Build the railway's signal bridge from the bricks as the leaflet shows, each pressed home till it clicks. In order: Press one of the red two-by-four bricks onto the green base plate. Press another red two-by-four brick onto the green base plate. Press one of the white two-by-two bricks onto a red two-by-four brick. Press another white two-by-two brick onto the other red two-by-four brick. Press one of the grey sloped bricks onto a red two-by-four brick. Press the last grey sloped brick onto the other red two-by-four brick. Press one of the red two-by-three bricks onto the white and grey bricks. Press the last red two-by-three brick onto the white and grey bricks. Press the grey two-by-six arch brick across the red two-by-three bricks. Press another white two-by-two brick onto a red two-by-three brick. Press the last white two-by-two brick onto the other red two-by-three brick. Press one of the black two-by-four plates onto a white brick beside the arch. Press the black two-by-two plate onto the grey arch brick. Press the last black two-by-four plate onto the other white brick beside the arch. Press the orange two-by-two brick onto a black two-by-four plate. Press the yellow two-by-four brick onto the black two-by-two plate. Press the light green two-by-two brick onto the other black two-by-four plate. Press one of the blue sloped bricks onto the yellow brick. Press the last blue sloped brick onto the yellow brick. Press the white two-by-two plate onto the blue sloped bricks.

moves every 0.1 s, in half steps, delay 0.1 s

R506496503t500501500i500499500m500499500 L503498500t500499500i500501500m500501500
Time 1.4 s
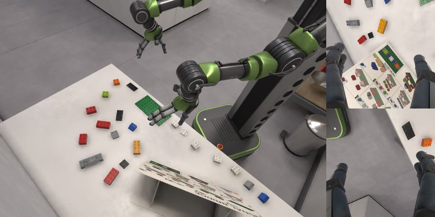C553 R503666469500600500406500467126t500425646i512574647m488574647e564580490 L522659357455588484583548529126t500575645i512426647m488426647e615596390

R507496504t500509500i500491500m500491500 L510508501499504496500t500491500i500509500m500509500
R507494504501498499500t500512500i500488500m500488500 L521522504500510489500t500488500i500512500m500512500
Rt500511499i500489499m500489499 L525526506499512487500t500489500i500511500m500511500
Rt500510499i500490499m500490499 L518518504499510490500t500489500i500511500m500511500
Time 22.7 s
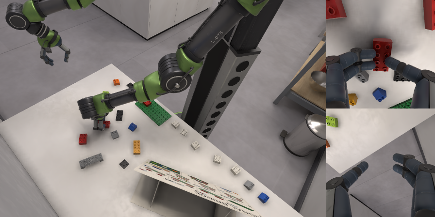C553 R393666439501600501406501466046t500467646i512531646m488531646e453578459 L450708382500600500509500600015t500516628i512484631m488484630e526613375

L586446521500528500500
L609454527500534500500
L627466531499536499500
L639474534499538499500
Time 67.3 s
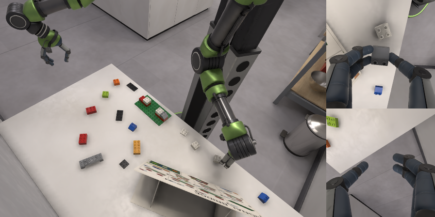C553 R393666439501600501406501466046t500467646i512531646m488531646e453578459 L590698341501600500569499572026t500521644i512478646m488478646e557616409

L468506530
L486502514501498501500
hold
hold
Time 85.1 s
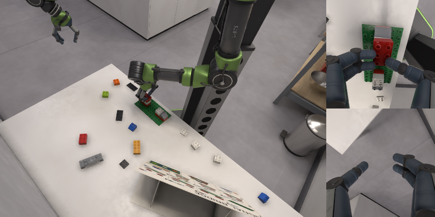C553 R393665479501600500402501482046t500467646i512531646m488531646e454577489 L501700420499600500570501572016t500516626i512484629m488484629e569619389

L500496500
L500492500
hold
L501494499
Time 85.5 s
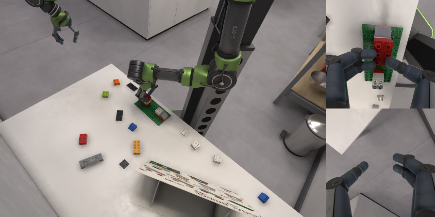C553 R393666479501600501402501482046t500467646i512531646m488531646e455578489 L500699420500600499570501572015t500517629i512485630m488485630e569619388

hold
L501500499t500490494
L503504500
L501506501
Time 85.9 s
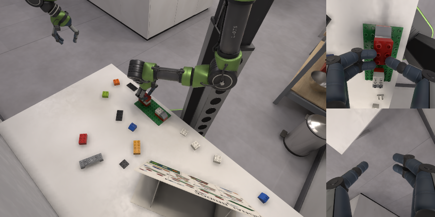C553 R393666479501600500402501482046t500467646i512531646m488531646e455578489 L500699420499600499570501572015t500517629i512485631m488485630e569619388

hold
hold
hold
L500500500504500496500
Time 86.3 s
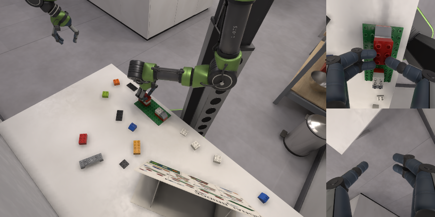C553 R393666479501600500402501482046t500467646i512531646m488531646e455578489 L500699420499600499570501572015t500516629i512485631m488485630e569619388

L499496499507500493500
L497496500507500493500
hold
L500500500
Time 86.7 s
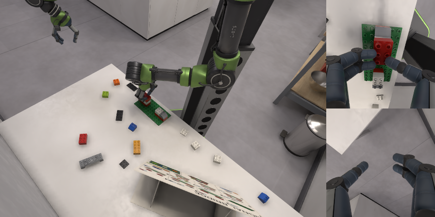C553 R393666479501600500402501482046t500467646i512531646m488531646e455578489 L500699420503600503570496572015t500516629i512485631m488485630e568620390

hold
L503504500
L503506500
hold
hold
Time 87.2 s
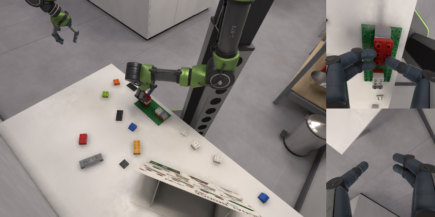C553 R393666479501600500402501482046t500467646i512531646m488531646e455578489 L500700420503600503570496572015t500516629i512485631m488485630e567620390

hold
L501510501500502500500
L503518500499502501500
L503524500
L503528500
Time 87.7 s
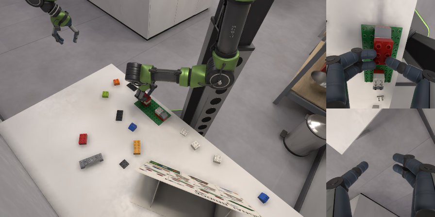C553 R393665479501600500402501482046t500467646i512531646m488531646e455578489 L500701420502600503570496571015t500517628i512485630m488485630e567620390

L503524500
hold
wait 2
L503512500t500495498i500504499m500504499
L503504500t500499500i500501500m500501500
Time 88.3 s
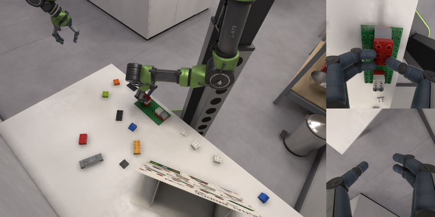C553 R393665479501600500402501482046t500467646i512531646m488531646e454578489 L500701420502600503570497571015t500517627i512484629m488485629e567620390

L503500500t500501500i500499500m500499500
L503496500t500503500i500497500m500497500
L503492500t500504500i500495500m500495500
L501486499500498500500t500509501i500490501m500490501
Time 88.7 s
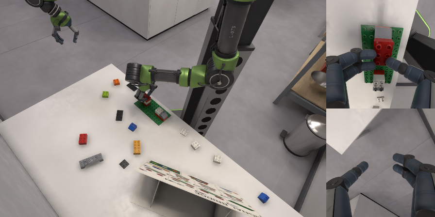C553 R393666479501600500402501482046t500467646i512531646m488531646e455578489 L500701420502600502570497571019t500519627i512483629m488483629e567620389

L497474494500490500500t500511502i500488501m500488501
L486464486500476500500t500509502m500490501
L463464469500452500500i500494501m500494501
L441470452499428501500t500503501
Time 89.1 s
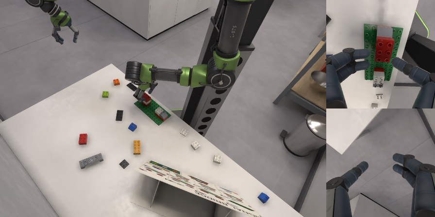C553 R393666479501600500402501482046t500467646i512531646m488531646e455578489 L498696419502600503564497577041t500529629i512472630m488471630e569619390

L422482436499412501500
L415488429499408501500
L412496427499408501500
L411500425499408501500
